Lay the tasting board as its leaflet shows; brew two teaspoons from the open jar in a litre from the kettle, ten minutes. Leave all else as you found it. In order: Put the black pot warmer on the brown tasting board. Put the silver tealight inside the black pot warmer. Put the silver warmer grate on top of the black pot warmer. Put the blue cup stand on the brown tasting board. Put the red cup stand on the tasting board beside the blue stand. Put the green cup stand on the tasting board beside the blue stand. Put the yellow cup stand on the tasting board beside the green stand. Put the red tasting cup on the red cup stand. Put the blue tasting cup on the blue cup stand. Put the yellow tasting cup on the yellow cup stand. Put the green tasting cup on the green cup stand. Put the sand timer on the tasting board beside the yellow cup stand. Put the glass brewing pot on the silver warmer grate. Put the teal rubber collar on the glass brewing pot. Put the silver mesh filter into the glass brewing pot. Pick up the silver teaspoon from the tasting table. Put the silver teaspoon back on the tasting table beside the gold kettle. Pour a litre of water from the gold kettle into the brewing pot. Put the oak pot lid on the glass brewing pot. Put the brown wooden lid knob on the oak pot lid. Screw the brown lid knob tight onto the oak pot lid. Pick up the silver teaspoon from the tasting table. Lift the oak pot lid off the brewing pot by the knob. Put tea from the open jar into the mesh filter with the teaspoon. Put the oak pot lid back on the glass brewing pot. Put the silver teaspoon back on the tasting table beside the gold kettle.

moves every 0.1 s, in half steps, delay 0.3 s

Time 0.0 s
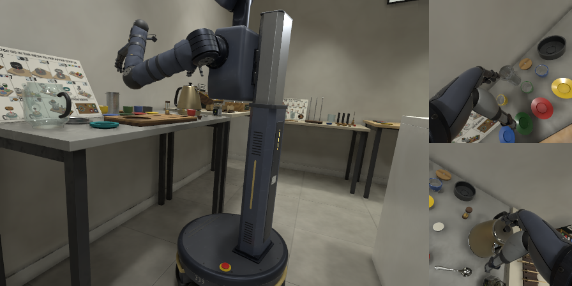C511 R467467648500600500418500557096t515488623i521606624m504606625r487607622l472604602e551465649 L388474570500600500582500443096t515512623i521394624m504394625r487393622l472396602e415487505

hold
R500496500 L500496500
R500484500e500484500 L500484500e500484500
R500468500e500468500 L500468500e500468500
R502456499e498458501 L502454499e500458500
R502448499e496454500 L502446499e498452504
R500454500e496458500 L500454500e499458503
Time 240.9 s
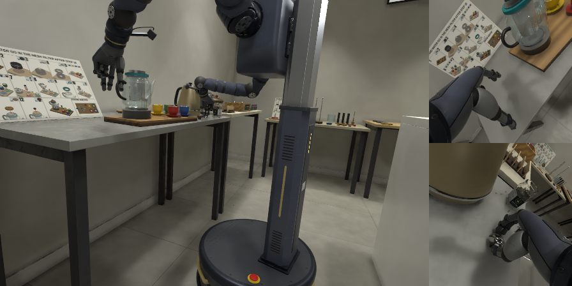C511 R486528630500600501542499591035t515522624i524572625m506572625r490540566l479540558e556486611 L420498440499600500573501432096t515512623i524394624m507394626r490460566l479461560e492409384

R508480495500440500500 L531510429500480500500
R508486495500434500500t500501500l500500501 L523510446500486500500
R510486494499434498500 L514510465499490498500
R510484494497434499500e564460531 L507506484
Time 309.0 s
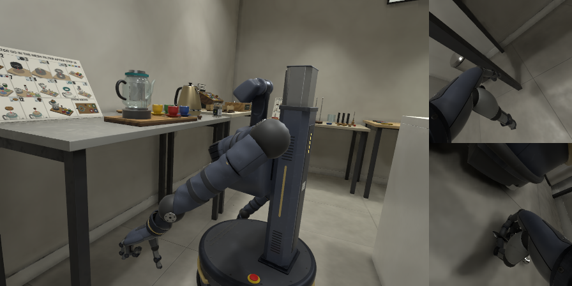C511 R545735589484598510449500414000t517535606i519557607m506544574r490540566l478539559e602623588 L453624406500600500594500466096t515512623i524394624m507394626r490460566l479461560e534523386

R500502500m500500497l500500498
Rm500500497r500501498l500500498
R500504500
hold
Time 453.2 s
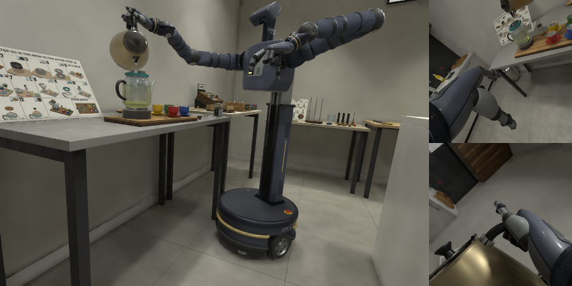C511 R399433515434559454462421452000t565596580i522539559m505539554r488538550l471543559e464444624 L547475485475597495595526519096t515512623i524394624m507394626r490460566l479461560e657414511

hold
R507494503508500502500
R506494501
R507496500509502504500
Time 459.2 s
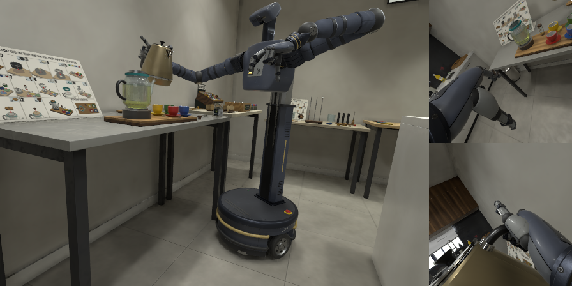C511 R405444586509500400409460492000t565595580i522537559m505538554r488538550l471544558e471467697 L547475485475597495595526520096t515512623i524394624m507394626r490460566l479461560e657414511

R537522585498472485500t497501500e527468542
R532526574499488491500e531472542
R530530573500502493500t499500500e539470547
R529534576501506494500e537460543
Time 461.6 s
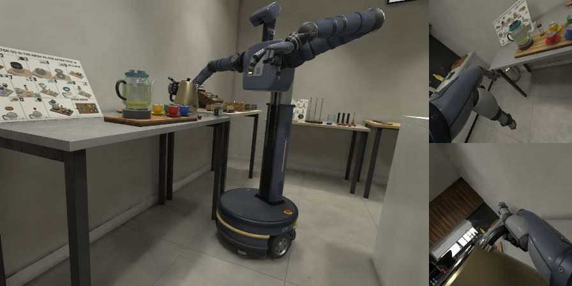C511 R432486661523492403406471480000t555599578i521537559m505538554r488538550l471544558e495443727 L547475485475597495595526519096t515512623i524394624m507394626r490460566l479461560e657414511

hold
R503494501
R503500501503502493500
R504506502504504491500
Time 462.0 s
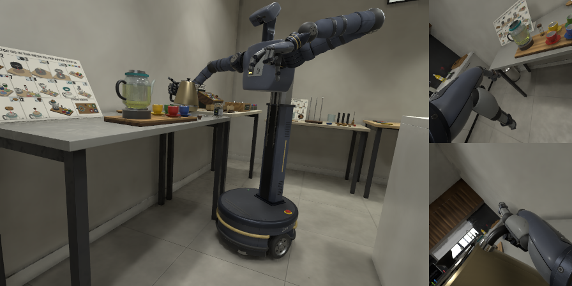C511 R432486661523490403406472481000t555599578i521537559m505538554r488538550l471544558e495443727 L547475485475597495595526519096t515512623i524394624m507394626r490460566l479461560e657414511

R505514504503504489500
R504520507503506486500
R505520504
R504516502504502491500
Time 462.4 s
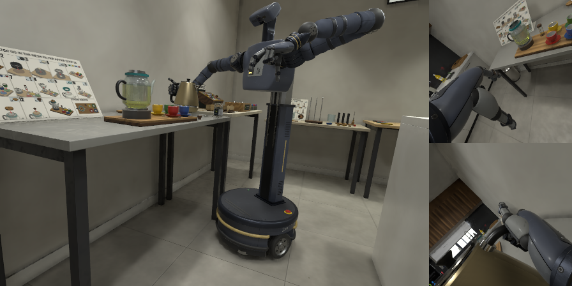C511 R432488661521491403405474482000t555599578i521537559m505538554r488538550l471544558e495443727 L547475485475597495595526519096t515512623i524394624m507394626r490460566l479461560e657414511

R502512499
R502508499
R503506498
R503506498
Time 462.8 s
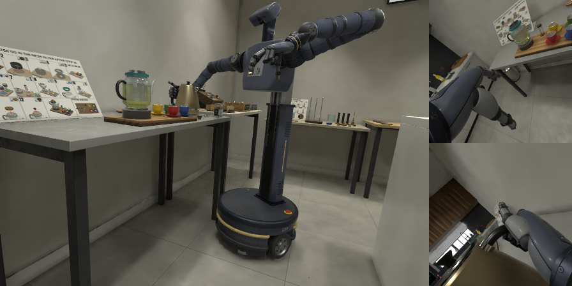C511 R433493662518491402404478485000t555599578i521537559m505538554r488538550l471544558e494445727 L547475485475597495595526519096t515512623i524394624m507394626r490460566l479461560e657414511

R504508500
R503508501
hold
R503508501t503499500
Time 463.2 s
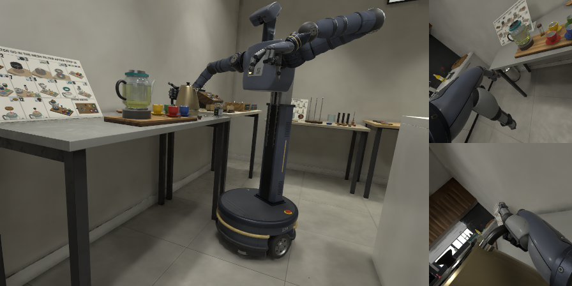C511 R433494662518492402404477484000t555599578i522537559m505539554r488538550l471544558e494446726 L548475485475597495595526519096t515512623i524394624m507394626r490460566l479461560e657414511

R503508501497502492500t506498501
Rt508497501
Rt507497501
R500496500501500494500
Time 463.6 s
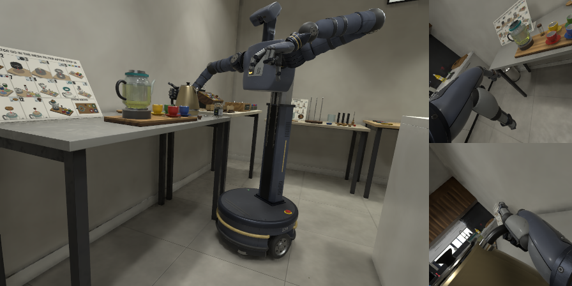C511 R433495662518493402404477484000t558599578i522537559m505539554r488538550l471544558e494446726 L548475485475597495595526519096t515512623i524394624m507394626r490460566l479461560e657414511

hold
hold
hold
hold
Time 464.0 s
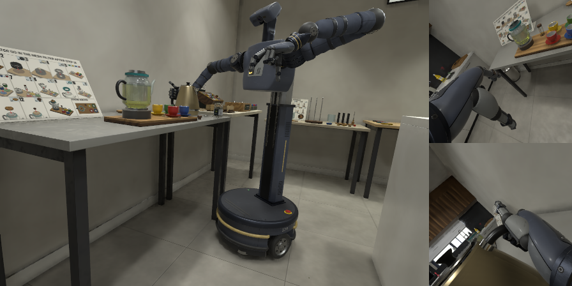C511 R433494662518494402404477484000t564596579i522537559m505539554r488538550l471544558e494446727 L548475485475597495595526519096t515512623i524394624m507394626r490460566l479461560e657414511

R502496499501500494500
hold
hold
hold
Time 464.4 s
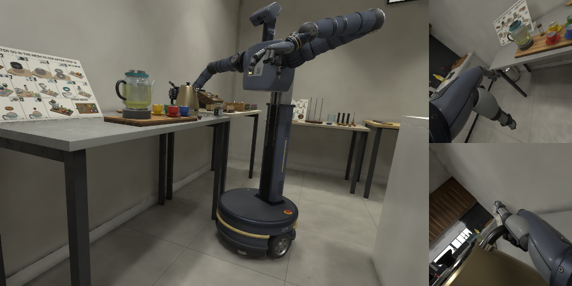C511 R432494662517493402404477485000t565596579i522537559m505539554r488538550l471544558e494446726 L548475485475597495595526519096t515512623i524394624m507394626r490460566l479461560e657414511

hold
R502502499498500501500i501503497m500502499r500501499l499501499
R504508500497500499500i501506507m500504511r501502511l500500502
R504512500i500512518m500510524r500509526l500503508
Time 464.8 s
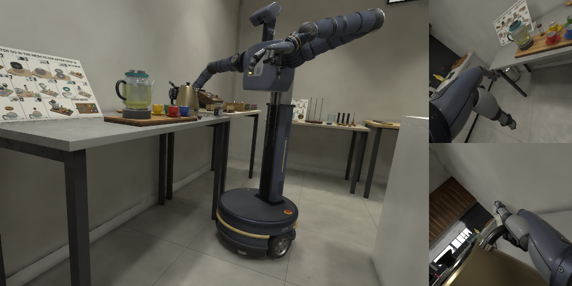C511 R432494662517493402404477484000t565596579i522537559m505539554r488538550l471544558e494446727 L548475485475597495595526519096t515512623i524394624m507394626r490460566l479461560e657414511

R503512501498500494500i500517522m500515526r500511526l500505509
R501508497i500516517m500514521r500513520l499505508
Ri501512508m500507509r500507508l499503506
Ri501507504m501504505l500502504
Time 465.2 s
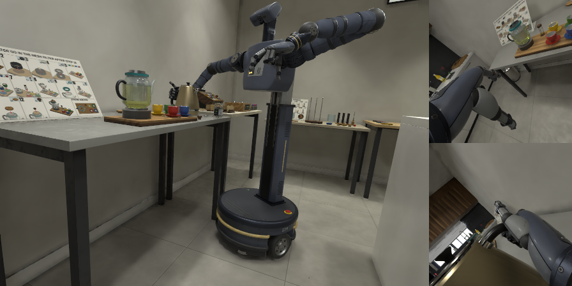C511 R433495663518493402404475485000t565596579i522543571m505544571r488542568l471545563e494447726 L548475485475597495595526519096t515512623i524394624m507394626r490460566l479461560e657414511

Ri500504502l500500502
Ri500507510m501508512r500507512l500504510
R502504496t499500501i500505509m501506509l499504509
Rm500507508r500508510l499505507
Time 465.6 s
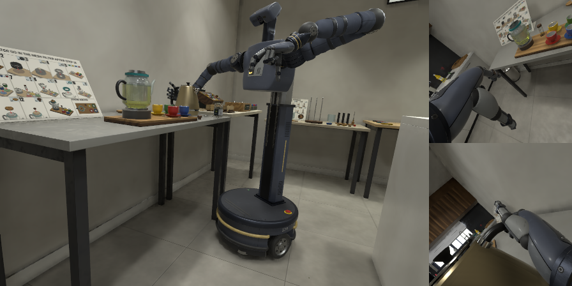C511 R433496663517492402404477485000t565596579i523558584m505555586r488552581l471550571e494447726 L548475485475597495595526519096t515512623i524394624m507394626r490460566l479461560e657414511

Ri500500502m500505505
R502504496i500511509m499514512r499512510l499510508
Rm499513510r499512509l499508508
R502506496m499511507l499508506
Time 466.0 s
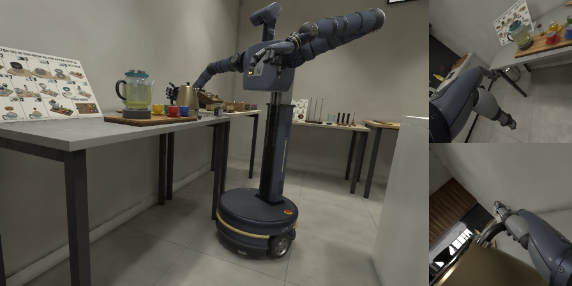C511 R433496663517492402404477485000t564595580i523564594m506564597r488560593l470554580e494447726 L548475485475597495595526519096t515512623i524394624m507394626r490460566l479461560e657414511

Rr500504502l500503502
Rt500501499i500506503m500508504r500507504l499506503
Rm500507503
hold
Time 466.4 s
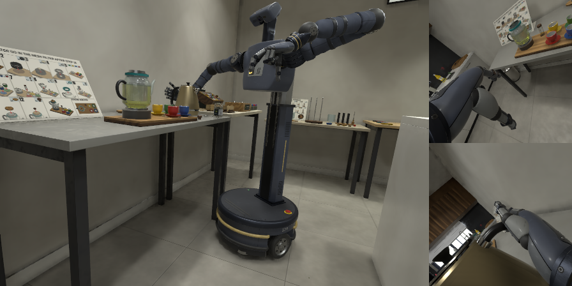C511 R433496663517492402404477485000t564595580i523574602m505577608r487571602l469563588e494447726 L548475485475597495595526519096t515512623i524394624m507394626r490460566l479461560e657414511

Rr500502500
R502506496t499500500
hold
Rt499500500
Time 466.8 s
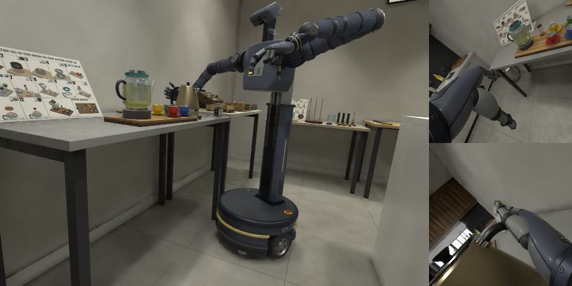C511 R433496663517492402404477485000t565596579i523580605m505584611r487578606l468568591e494447726 L548475485475597495595526519096t515512623i524394624m507394626r490460566l479461560e657414511

hold
Rt499500501
hold
hold
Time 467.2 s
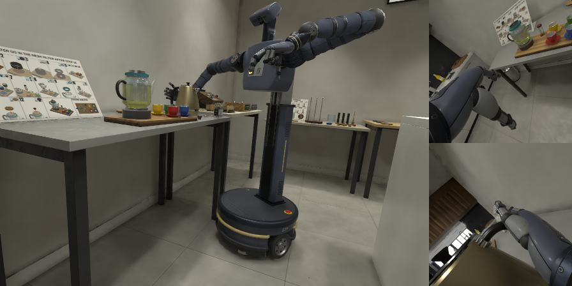C511 R432496663517492402404477485000t564596579i523580605m505584611r487579606l468568591e493448726 L548475485475597495595526519096t515512623i524394624m507394626r490460566l479461560e657414511

R502504499
R498504504
R492504510
R486500518t501500500
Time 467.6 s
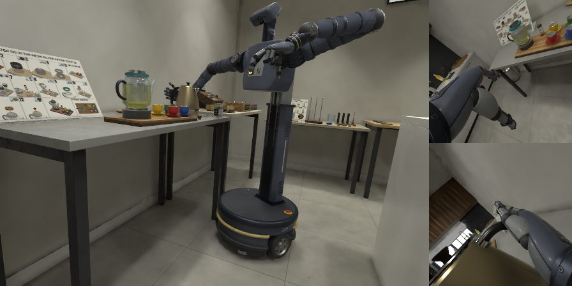C511 R432496663517492402404477485000t564596580i523580605m505584611r487579606l468568591e493448726 L548475485475597495595526519096t515512623i524394624m507394626r490460566l479461560e657414511

R477498527
R472498534
R472498541
R472494546
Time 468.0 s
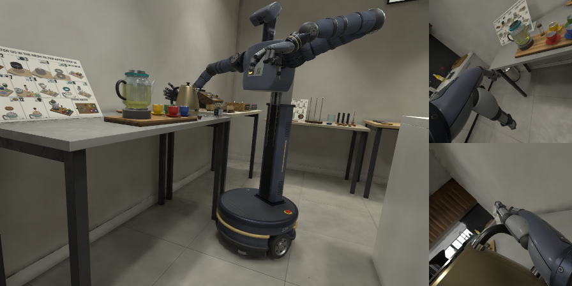C511 R429497667517492402404477485000t564596580i523580605m505584611r487579606l468568591e493449725 L548475485475597495595526519096t515512623i524394624m507394626r490460566l479461560e657414511

R478472537
R487444525
R492424514
R495418508
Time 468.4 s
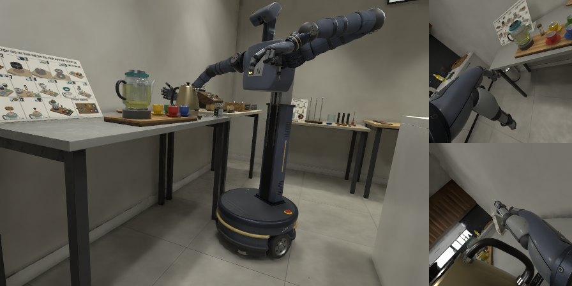C511 R423494675517491402404477485000t564596580i523580605m505584611r487579606l468568591e492451725 L548475485475597495595526519096t515512623i524394624m507394626r490460566l479461560e657414511

R497418507
R497418507
R497420507
R497426507
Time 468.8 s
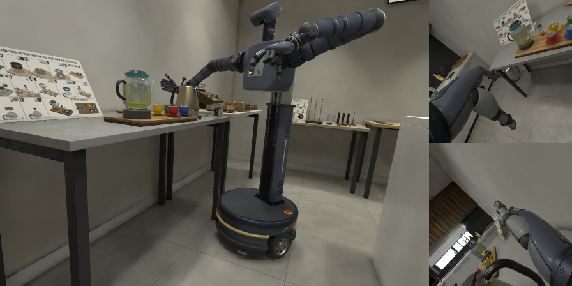C511 R422479678517492402404477485000t564596580i523580605m505584611r487579606l468568591e495442727 L548475485475597495595526519096t515512623i524394624m507394626r490460566l479461560e657414511

R498444504
R498464504
R498484501
hold
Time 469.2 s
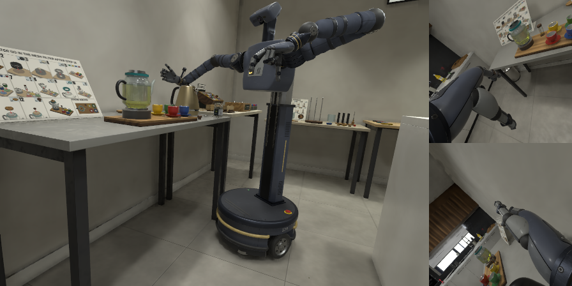C511 R422462679517492402404477485000t564596580i523580605m505584611r487579606l468568591e500431729 L548475485475597495595526519096t515512623i524394624m507394626r490460566l479461560e657414511

hold
hold
hold
hold
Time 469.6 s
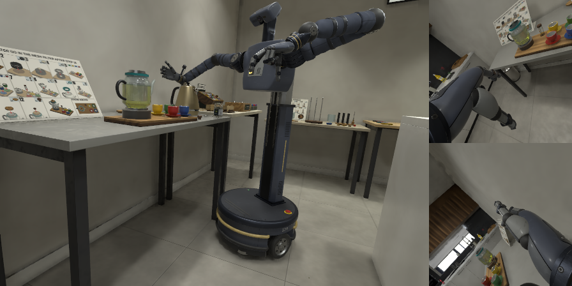C511 R421459679517492402404477485000t564596580i523580605m505584611r487579606l468568591e501428730 L548475485475597495595526519096t515512623i524394624m507394626r490460566l479461560e657414511

R498502501
R497502502
hold
hold
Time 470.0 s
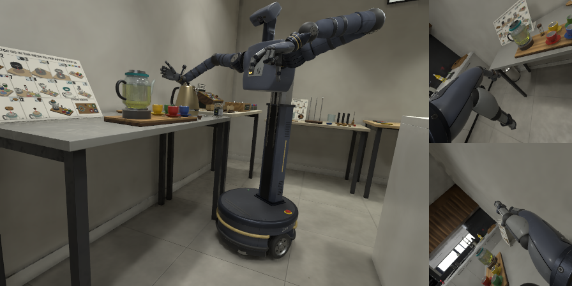C511 R421459679517492402404477485000t564596580i523580605m505584611r487579606l468568591e501428729 L548475485475597495595526519096t515512623i524394624m507394626r490460566l479461560e657414511

R500500500
hold
R501496502 L500496500
R507488503 L500488500
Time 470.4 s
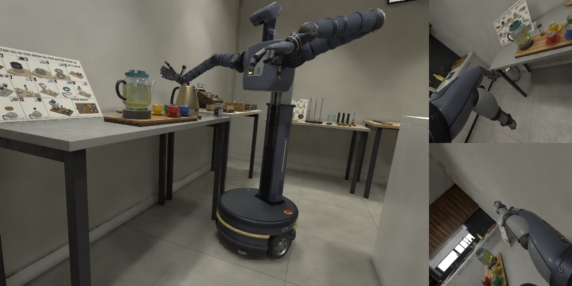C511 R421459679517492402404477485000t564596580i523580605m505584611r487579606l468568591e501429729 L548475485475597495595526519096t515512623i524394624m507394626r490460566l479461560e657414511

R514474508 L502472499
R523456514 L502456499
R528444518e534458505 L502446499
R530440517 L501442502
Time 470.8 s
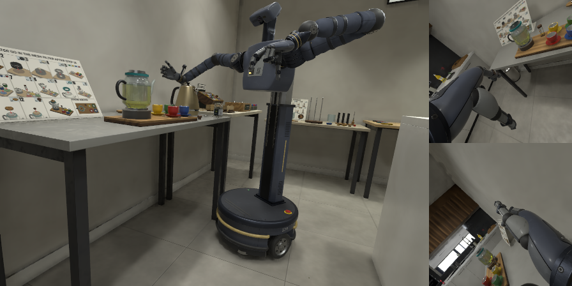C511 R422457680517491402404477485000t564596580i523580605m505584611r487579606l468568591e501428730 L548473485475597495595526519096t515512623i524394624m507394626r490460566l479461560e657414511

R526448515 L501448502
R516464511 L500464500
R509480506 L497480499
hold
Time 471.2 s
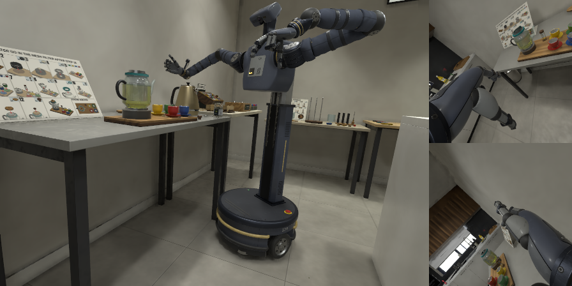C511 R428444684517492402404477485000t564596580i523580605m505584611r487579606l468568591e510417730 L548460485475597495595526520096t515512623i524394624m507394626r490460566l479461560e659415513

L500500500
hold
hold
B500500502
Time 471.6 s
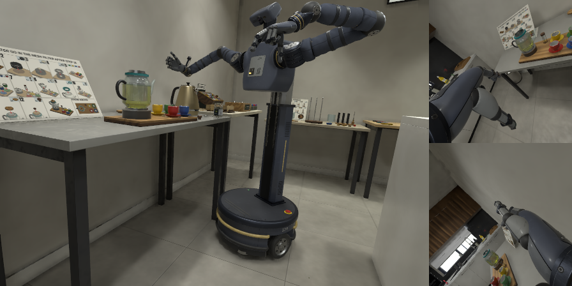C511 R429442685517492402404477485000t564596580i523580605m505584611r487579606l468568591e511415730 L548458485475597495595526519096t515512623i524394624m507394626r490460566l479461560e659415513

B500500510
B500500522
R501500497 L502500499 B500500535
B500500546
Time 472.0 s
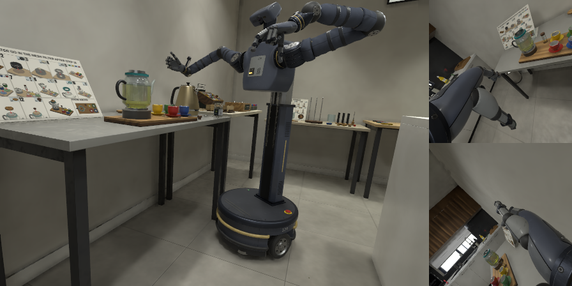C511 R429442684518492402404477485000t564596580i523580605m505584611r487579606l468568591e511415730 L548457485475597495595526520096t515512623i524394624m507394626r490460566l479461560e660415513

R501498497 B500500555
R501498497 L502500499 B500500563
L502500499 B500500569
R499500498 B500500574
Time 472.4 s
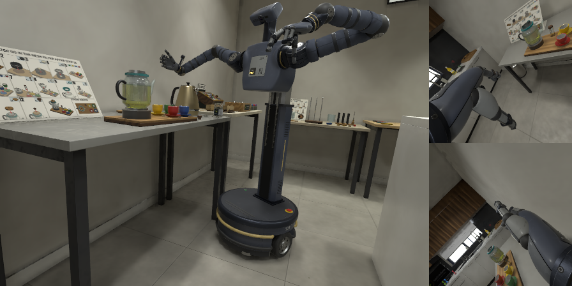C511 R422442666529492405406477474000t564596580i523580605m505584611r487579606l468568591e501415723 L564457482476597492592526531096t515512623i524394624m507394626r490460566l479461560e669415522

B500500576
B500500575
B500500573
L501500502 B500500570
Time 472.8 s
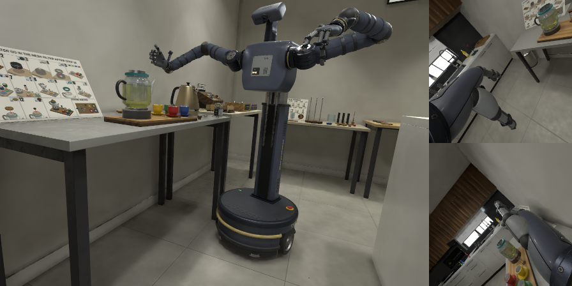C511 R416442629549492413414477454000t564596580i523580605m505584611r487579606l468568591e481415703 L594457481478597487583526550096t515512623i524394624m507394626r490460566l479461560e688415541

B500500564
B500500556
B500500547
R499500503 B500500536
